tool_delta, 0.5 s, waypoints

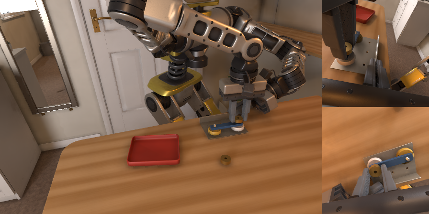R 197 361 522, 1 100 1, -100 1 -5, 25. L 201 387 586, -88 45 -13, -15 0 99, 3. Base. Camera 1189, -5 51 86, 100 9 0

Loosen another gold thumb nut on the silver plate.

R500500500500500482496 L500500500500500500498 B500500500
